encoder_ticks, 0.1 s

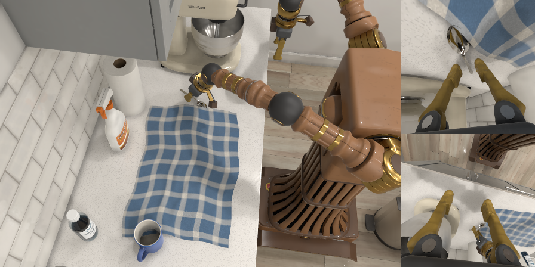R joints 137 54 72 123 123 93 -114, 338 -220 185, 0 0 -100, 0 100 0, 60. L joints 114 -16 35 51 -34 -41 10, 630 -90 29, 36 -24 -90, 56 83 0, 29. Torso joints 360. Camera 488 723 1118, 7 -51 -86, -99 -14 0
3601,2657,2872,3451,3443,3102,756,60,3341,1869,2446,2630,1661,1585,2162,29,360

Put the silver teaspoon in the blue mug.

3601,2657,2872,3451,3443,3102,756,60,3324,1864,2444,2611,1661,1581,2157,32,360
